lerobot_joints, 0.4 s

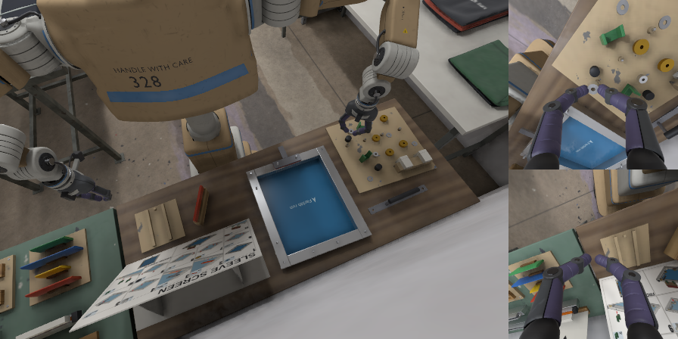R joints 93 55 -98 138 -85 -4 94, 260 -310 162, 0 0 -100, 20 98 0, 4, tips 0 -11 146, 0 10 146. L joints 85 98 -112 121 -65 -14 -19, 174 506 82, 0 1 -100, 63 77 1, 12, tips 0 14 146, 0 -14 147. Torso joints 631. Base. Camera 582 132 836, -42 2 -91, 20 98 -7
{"right_j1.pos": 92.6, "right_j2.pos": 55.1, "right_j3.pos": -98.3, "right_j4.pos": 138.0, "right_j5.pos": -84.9, "right_j6.pos": -3.9, "right_j7.pos": 94.5, "right_grip.pos": 4, "right_thumb_x.pos": 0.0, "right_thumb_y.pos": -11.0, "right_thumb_z.pos": 146.4, "right_index_x.pos": 0.0, "right_index_y.pos": 10.1, "right_index_z.pos": 146.3, "left_j1.pos": 84.5, "left_j2.pos": 97.7, "left_j3.pos": -112.5, "left_j4.pos": 121.0, "left_j5.pos": -65.3, "left_j6.pos": -14.0, "left_j7.pos": -19.1, "left_grip.pos": 9, "left_thumb_x.pos": 0.0, "left_thumb_y.pos": 14.2, "left_thumb_z.pos": 145.6, "left_index_x.pos": 0.0, "left_index_y.pos": -14.1, "left_index_z.pos": 146.5, "t1.pos": 630.7, "forward.pos": 0.0, "left.pos": 0.0, "turn_left.pos": 0.0}

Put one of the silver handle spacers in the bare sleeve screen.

{"right_j1.pos": 92.6, "right_j2.pos": 55.2, "right_j3.pos": -98.3, "right_j4.pos": 138.1, "right_j5.pos": -84.8, "right_j6.pos": -3.9, "right_j7.pos": 94.5, "right_grip.pos": 4, "right_thumb_x.pos": 0.0, "right_thumb_y.pos": -10.9, "right_thumb_z.pos": 146.4, "right_index_x.pos": 0.0, "right_index_y.pos": 10.5, "right_index_z.pos": 146.5, "left_j1.pos": 82.2, "left_j2.pos": 80.3, "left_j3.pos": -110.7, "left_j4.pos": 131.8, "left_j5.pos": -68.7, "left_j6.pos": -19.8, "left_j7.pos": 13.3, "left_grip.pos": 0, "left_thumb_x.pos": 0.0, "left_thumb_y.pos": 3.8, "left_thumb_z.pos": 141.1, "left_index_x.pos": 0.0, "left_index_y.pos": 2.8, "left_index_z.pos": 139.4, "t1.pos": 630.7, "forward.pos": 0.0, "left.pos": 0.0, "turn_left.pos": 0.0}
